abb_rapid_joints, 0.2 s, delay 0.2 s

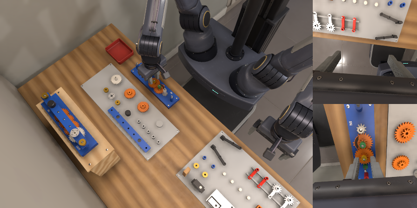R joints -16 17 6 109 -23 64 -54, 390 -132 66, 0 0 -100, 100 -5 1, 25. L joints 11 -4 1 98 -20 83 -8, 342 355 170, 0 0 -100, 0 -100 0, 110. Torso joints 381. Base. Camera 723 279 990, -26 -32 -91, -71 70 -4
T_ROB_R: MoveAbsJ [-15.6,16.7,6.4,108.7,-23.1,64.1,-53.5], vmax, fine, tool0;
T_ROB_R: g_MoveTo 25.0;
T_ROB_L: MoveAbsJ [10.9,-4.4,1.3,98.0,-19.8,83.4,-7.8], vmax, fine, tool0;
T_ROB_L: g_MoveTo 110.0;
Set_torso [380.6];
Set_base [0.0,0.0,0.0];

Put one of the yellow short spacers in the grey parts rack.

T_ROB_R: MoveAbsJ [-15.3,17.6,6.2,110.1,-23.5,62.0,-53.1], vmax, fine, tool0;
T_ROB_L: MoveAbsJ [10.9,-4.5,1.3,98.1,-19.8,83.3,-7.8], vmax, fine, tool0;
